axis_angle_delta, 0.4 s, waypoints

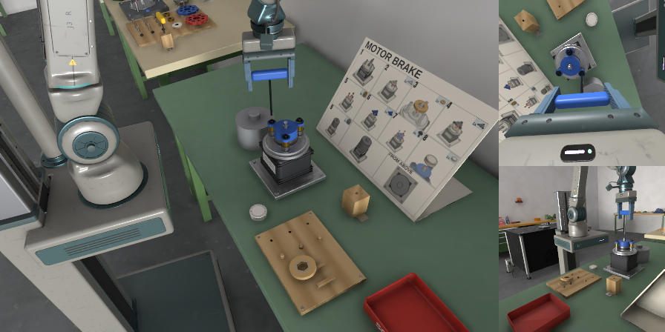R 473 39 278, 0 0 -100, -97 25 0, 84. Base. Camera 247 -672 737, 15 70 -70, 95 -29 -8

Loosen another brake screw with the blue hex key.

position: 0.0 0.0 -1.0; rotation: -0.01 0.02 -1.00 5.7; gripper: 7.4
base: 0.0 0.0 0.0
